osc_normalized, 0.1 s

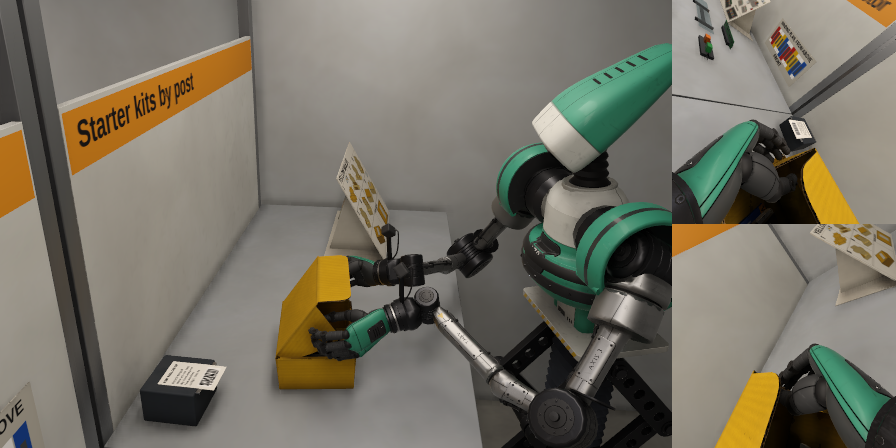R 541 -200 148, 96 9 -25, 6 -99 -14, 0, tips 15 39 124, 21 52 126, 4 53 125, -13 52 122, -28 50 109. L 562 17 147, 80 -56 -20, -52 -83 21, 29, tips 15 -25 124, 21 -69 125, 4 -69 125, -13 -69 121, -28 -71 110. Base. Camera 648 1073 809, -10 -92 -38, -99 11 0

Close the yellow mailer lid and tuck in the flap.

[0.000, 0.000, 0.000, 0.000, 0.000, 0.000, 1.00, 0.000, 0.000, 0.000, 0.000, 0.000, 0.000, 0.000, 0.000, 0.000, 0.000, 0.000, 0.000, 0.000, 0.000, 0.000, -0.068, 0.004, 0.015, 0.000, 0.000, 0.000, 0.40, 0.000, 0.000, 0.000, 0.000, 0.000, 0.000, 0.000, 0.000, 0.000, 0.000, 0.000, 0.000, 0.000, 0.000, 0.000, 0.000, 0.000, 0.000]
